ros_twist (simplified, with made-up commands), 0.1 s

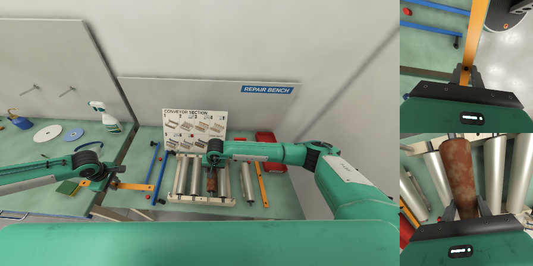R 448 -66 996, 0 0 -100, 7 100 0, 49. L 354 387 1053, 1 -1 -100, -100 7 -1, 24. Base. Camera 133 2 1674, 65 -1 -76, -1 -100 0

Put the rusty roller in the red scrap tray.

right_twist: {linear: {x: 0.079, y: -0.167, z: 0.098}, angular: {x: 0.00, y: 0.00, z: 0.00}}
right_gripper: {position: 0.039}
left_twist: {linear: {x: 0.000, y: 0.000, z: 0.000}, angular: {x: 0.00, y: 0.00, z: 0.00}}
left_gripper: {position: 0.000}
cmd_vel: {linear: {x: 0.000, y: 0.000}, angular: {z: 0.00}}
